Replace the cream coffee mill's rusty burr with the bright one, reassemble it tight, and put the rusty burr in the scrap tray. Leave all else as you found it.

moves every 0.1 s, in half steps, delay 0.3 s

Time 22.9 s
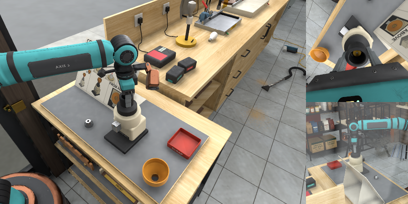C545 R477647398500600500460500591056

R498496500500368500500
R498496500500366500500
R498496500500366500500
R498496500500368500500
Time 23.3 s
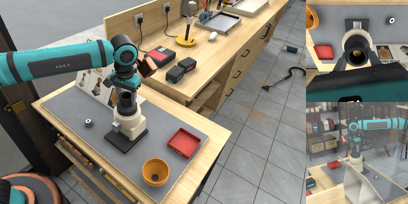C545 R477647398500600500406500533056

R498496500500368500500
R498496500500368500500
R498496500500368500500
R498496500500368500500
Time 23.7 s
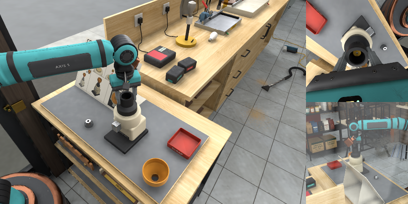C545 R477647398500600500411500454056

R498496500500374500500
R498496500500412500500
R498496500500456500500
hold
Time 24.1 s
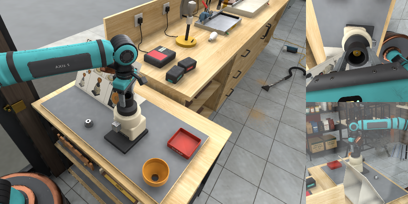C545 R477647398500600500473500404056

hold
hold
R498496500500508500514
R498496500500522500510
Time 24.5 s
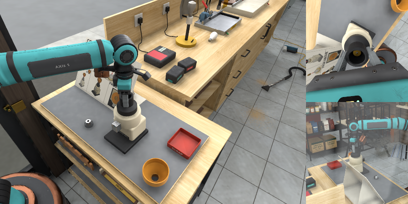C545 R477647398500600500501500400056

R496498500500560500500
R496498500500596500500
R496498500500622500500
R498496498500630500500
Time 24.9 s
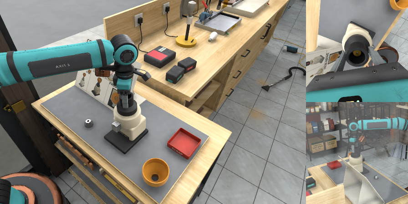C545 R477647398500600500493500400066

R498498498500632498500
R498496498500632498500
R496498500500632498500
R496496500500632500500
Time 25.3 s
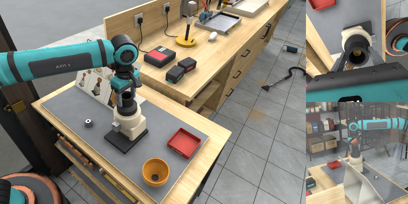C545 R477647398500600500429500430066

R496498500500632500500
R498496500500632498500
R498498500500632498500
R496496500500632498500
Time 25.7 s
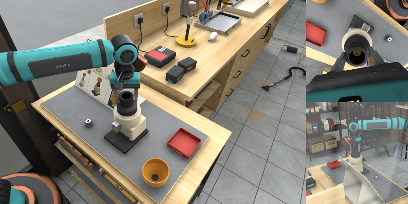C545 R477647398499600500400499504066

R496498498500632498500
R496496498500632500500
R498496500500632500500
R498496500500632500500
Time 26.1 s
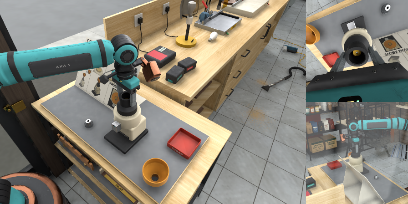C545 R477647398500600500435500576066

R498498500498632500500
R496498500498632500500
R498498500500632500500
R498498500500632500500
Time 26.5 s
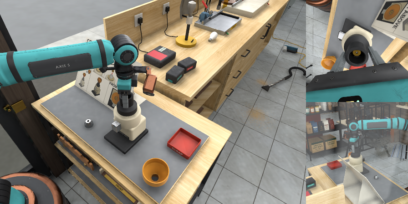C545 R477647398500600501511499599066

R498496498500632500500
R496496500500632500500
R496496500500632500500
R496498500500632500500
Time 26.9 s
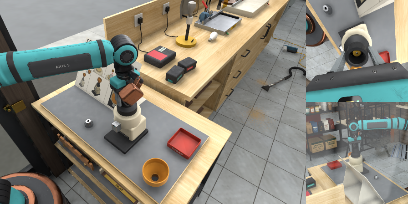C545 R477647398500600501580499560066

R498498498500632502500
R498498498500624502500
R498496498500588500500
hold
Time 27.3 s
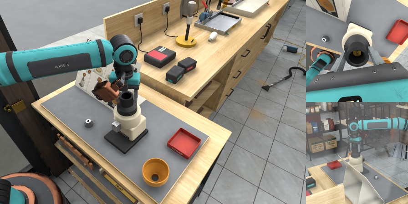C545 R477647398501600500599499483066

hold
hold
hold
R498498500502492500481
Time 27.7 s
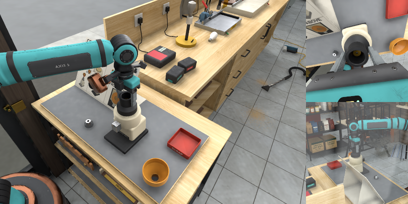C545 R477647398501600500579500439066

R496498500500478500500
R498498500500442500500
R498498500500404500500
R498496500500378500500
R498496500500368500500
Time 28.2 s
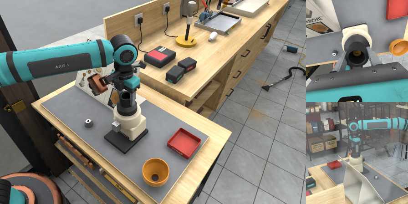C545 R477647398500600500582500442057

R498496500500368500500
R498498500500368500500
R498498500500368500500
R498498500500368500500
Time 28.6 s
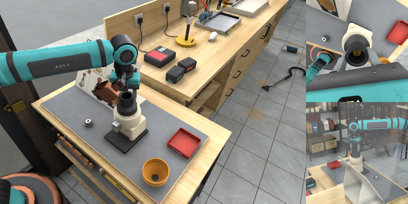C545 R477647398500600500600500505057

R498498500500368500500
R498496500500368500500
R498496500500368500500
R498496500500368500500
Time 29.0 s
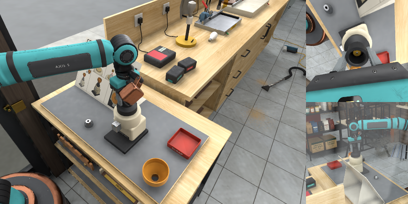C545 R477646398500600501565500576057

R498498500500368500500
R498498500500368498500
R498496500500368498500
R498496500500368500500
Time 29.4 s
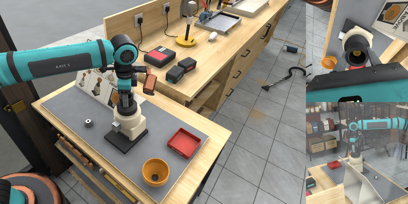C545 R477646398500600500489500599057

R498496500500368500500
R498496500500368500500
R498496500500368500500
R498498500502368500500
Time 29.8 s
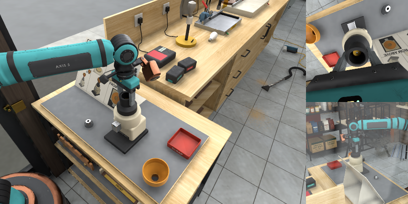C545 R477646398500600500420500560057

R498496500502368500500
R498496500502368500500
R498496500500368500500
R498496500500368500500
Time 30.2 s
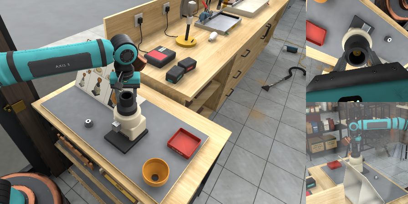C545 R477646398500600500402500482057

R498496500500368500500
R498498500500376500500
R498498500500414500500
R498498500500456500500
